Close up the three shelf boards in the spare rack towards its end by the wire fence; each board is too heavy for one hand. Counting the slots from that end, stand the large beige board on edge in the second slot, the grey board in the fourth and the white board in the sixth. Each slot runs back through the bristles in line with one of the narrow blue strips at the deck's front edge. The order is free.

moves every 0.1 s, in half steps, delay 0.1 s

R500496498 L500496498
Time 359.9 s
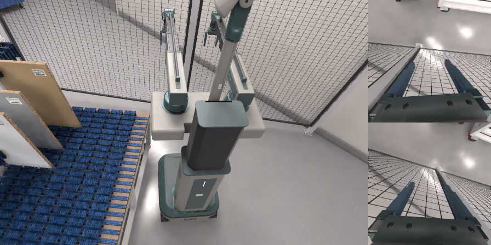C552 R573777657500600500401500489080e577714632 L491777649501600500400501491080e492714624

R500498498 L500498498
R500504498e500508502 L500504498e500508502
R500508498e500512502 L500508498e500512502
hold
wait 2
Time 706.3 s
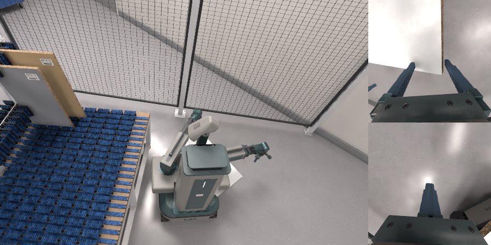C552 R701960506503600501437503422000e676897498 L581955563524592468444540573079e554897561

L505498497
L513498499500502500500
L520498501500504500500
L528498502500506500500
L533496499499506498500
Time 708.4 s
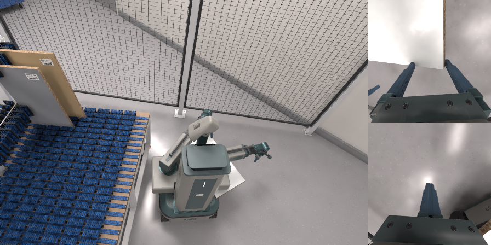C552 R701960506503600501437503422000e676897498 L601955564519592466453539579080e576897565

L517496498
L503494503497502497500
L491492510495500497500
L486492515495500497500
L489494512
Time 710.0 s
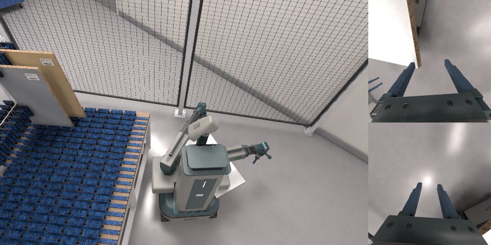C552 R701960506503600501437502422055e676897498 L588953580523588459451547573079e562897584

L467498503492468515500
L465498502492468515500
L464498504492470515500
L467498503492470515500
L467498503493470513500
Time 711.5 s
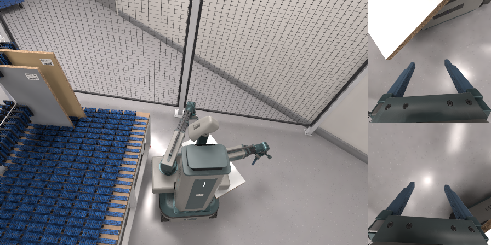C552 R701960507502600501437502423080e676897500 L563954581519590462402521500079e542897581

R462496592504512511500 L469502491498470518500
R456496592502512511500 L471502491498470518500
R452496592501512513500 L471502491498470518500
R446496590499512512500 L471502491498470518500
R443494587499512512500 L471502491498470518500
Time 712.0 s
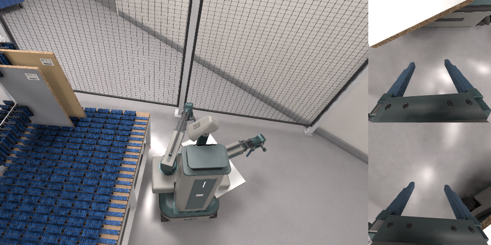C552 R690960531493600502429496430080e673897519 L555955579515592464404504473079e538897577

R439494585497512512500 L469502491498470518500
R436494582497512514500 L470500489498470516500
R433492577495510513500 L470500489498470516500
R429492574495510511500 L471500485500470516500
R427492569493510511500 L470500479500470516500
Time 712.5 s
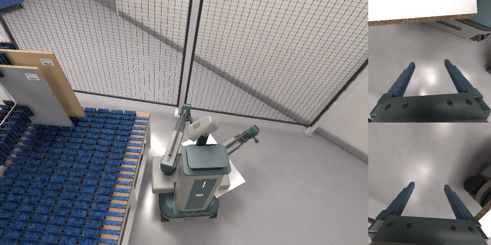C552 R674959552482598499423485438080e665897538 L547956576510594466416489447079e534897573

R419490557489508512500 L469500474500470516500
R413490548487506511500 L467500474500470516500
R409488538485504511500 L467500474500470516500
R410486533485502511500 L469500474500470516500
R409486528484502509500 L469500474502470517500
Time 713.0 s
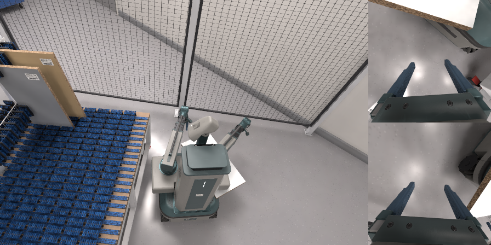C552 R652958566473596489422471445080e652897554 L539957570504595468436478427079e530897565

R408486526482502508500 L469498474502470517500
R409484522482502506500 L469498472502470517500
R410484518480502506500 L469498472502468517500
R409484512481502504500 L469498472502468517500
R411484504483502502500 L469498474503470515500
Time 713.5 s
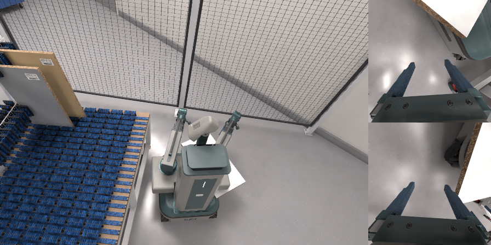C552 R628954571468591473422458452080e636897567 L531957563499595470463472412079e526897557

R411490484490500500500 L469498472503470515500
R414498464499500498500 L474498469503472515500
R422500455503500497500 L497498458502482511500
R433500460 L520498451
R460500476502502499500 L521498464
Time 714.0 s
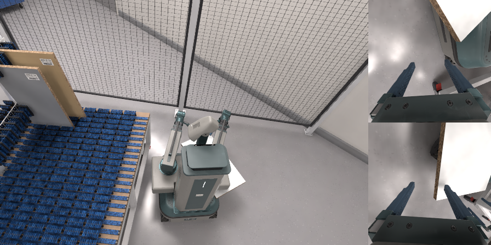C552 R606954565470590468421458455080e617897560 L527957554494595471486470405079e526897547

R486498491
hold
hold
hold
hold
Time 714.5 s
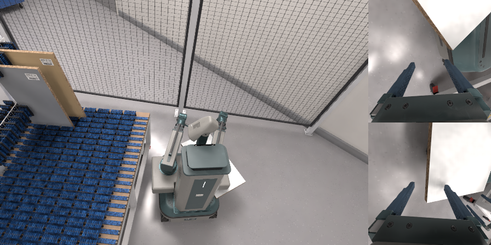C552 R603954563470590469421458455080e616897558 L529957551494595471486470406079e527897545

R502498500
hold
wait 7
R485498494 L511498478
R472500487502500499500 L520498459500500502500
R471502485 L522498460
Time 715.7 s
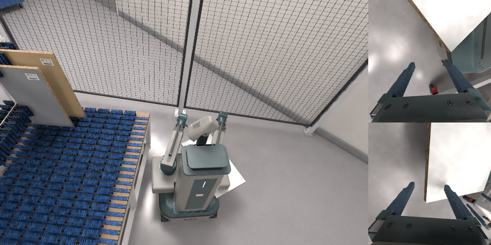C552 R600954562470591470421459455080e613897557 L531957547493595471486470406079e528897541

R478502489503500497500 L518498473
R485500492503500497500 L516496485
R489500493505500497500 L514496491
R489500493 L513498497
R489498493500500500500 L510500500502500499500
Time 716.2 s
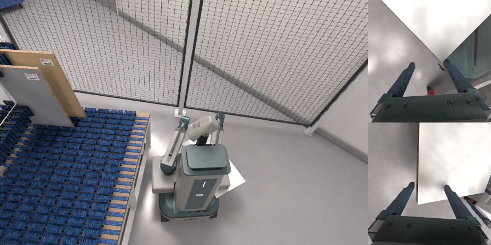C552 R596955560472592473420462454080e609897552 L535957543493595471486470406079e532897538

R491496494 L507500504
R491494494498500501500 L509500506
R489494493497500503500 L511500507504498499500
R488492491497500505500 L512502509
L514502509505496497500
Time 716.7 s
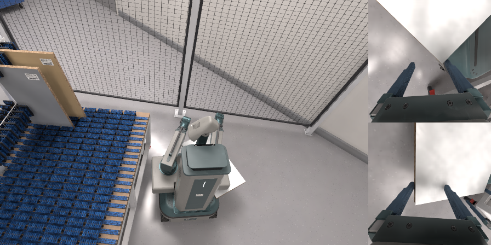C552 R596955559472592472420462454080e608897553 L535957543492596472485471406080e532897537

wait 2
R486492491 L514500509503494497500
R484492490497500505500
R483492492 L514498511501494496500
R483490494 L511498513
R480492497 L510498517501492496500
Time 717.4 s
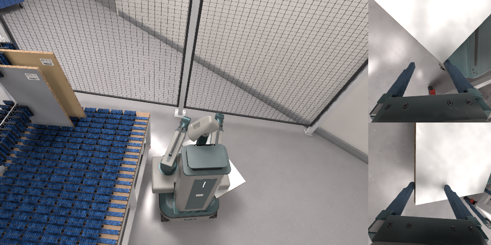C552 R596955559472592471420462454080e608897553 L535957543492595471484470406080e532897538

R480492499 L508500518501492494500
R477492501 L508500520502492492500
R477490503 L505500522502490490500
R476490507 L504500526503490488500
R475492509 L504500528503490488500
